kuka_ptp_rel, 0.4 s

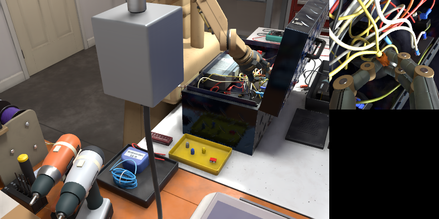R joints -74 51 87 48 58 -140, 18 429 144, -61 35 -71, -64 32 70, 1, tips 0 -9 122, 10 8 124, -10 5 123. Torso joints 445. Camera 991 669 647, -70 -46 -54, -52 85 -5

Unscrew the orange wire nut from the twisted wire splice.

PTP_REL {A1 5.53, A2 10.98, A3 -9.27, A4 0.49, A5 18.48, A6 -9.13}
GRIP(0.3)
